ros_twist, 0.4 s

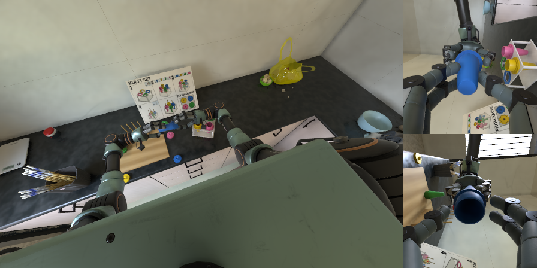R 510 -34 251, -4 100 1, 1 -1 100, 54, tips 0 -36 146, 12 35 147, -12 35 147. L 509 43 249, 1 -100 0, 0 0 -100, 20, tips 0 18 145, 12 -20 147, -12 -18 146. Base. Head -20 61. Camera 116 -22 832, 45 -16 -88, -33 -94 0

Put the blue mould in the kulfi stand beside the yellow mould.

right_twist: {linear: {x: -0.001, y: 0.012, z: 0.002}, angular: {x: 0.00, y: 0.00, z: 0.00}}
right_gripper: {position: 0.054}
right_thumb: {thumb_x: 0.000, thumb_y: 0.000, thumb_z: 0.000}
right_index: {index_x: 0.000, index_y: 0.000, index_z: 0.000}
right_middle: {middle_x: 0.000, middle_y: 0.000, middle_z: 0.000}
left_twist: {linear: {x: 0.000, y: 0.000, z: 0.000}, angular: {x: 0.00, y: 0.00, z: 0.00}}
left_gripper: {position: 0.005}
left_thumb: {thumb_x: 0.000, thumb_y: 0.000, thumb_z: 0.000}
left_index: {index_x: 0.000, index_y: 0.000, index_z: 0.000}
left_middle: {middle_x: 0.000, middle_y: 0.000, middle_z: 0.000}
cmd_vel: {linear: {x: 0.000, y: 0.000}, angular: {z: 0.000}}
head: {pan: 0.00, tilt: 0.00}
